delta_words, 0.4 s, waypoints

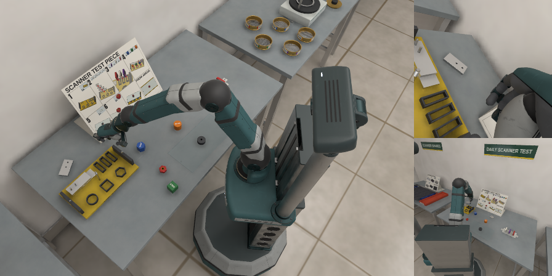R -344 1162 695, 0 100 0, -98 0 21, 31, tips 16 15 107, 16 79 107, 6 43 74. Base. Camera 1301, 4 85 53, 100 -5 0

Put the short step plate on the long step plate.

R left 60 down 14 near 44 ccw 5 close 1t500500500i500500500m500500499 B500500500
